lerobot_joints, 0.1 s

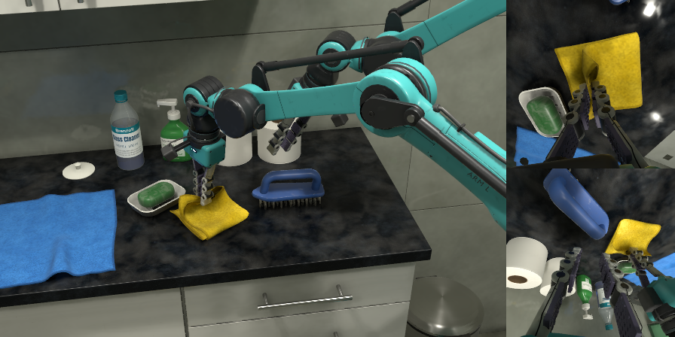R joints -15 33 126 1 63 -155, 686 -7 150, 43 12 -89, 15 97 20, 30. L joints -3 65 111 1 82 -98, 794 138 52, 13 -3 -99, -98 18 -13, 4. Torso joints 229. Camera -4 966 845, 52 -66 -54, -79 -61 -3
{"right_j1.pos": -14.5, "right_j2.pos": 33.1, "right_j3.pos": 125.7, "right_j4.pos": 0.5, "right_j5.pos": 63.2, "right_j6.pos": -154.6, "right_grip.pos": 26, "left_j1.pos": -2.6, "left_j2.pos": 65.1, "left_j3.pos": 110.7, "left_j4.pos": 1.2, "left_j5.pos": 82.3, "left_j6.pos": -97.8, "left_grip.pos": 4, "t1.pos": 229.4}

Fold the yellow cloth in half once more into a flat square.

{"right_j1.pos": -14.5, "right_j2.pos": 33.1, "right_j3.pos": 125.7, "right_j4.pos": 0.5, "right_j5.pos": 63.2, "right_j6.pos": -154.6, "right_grip.pos": 26, "left_j1.pos": -2.7, "left_j2.pos": 66.5, "left_j3.pos": 110.0, "left_j4.pos": 1.2, "left_j5.pos": 82.0, "left_j6.pos": -97.7, "left_grip.pos": 0, "t1.pos": 229.4}
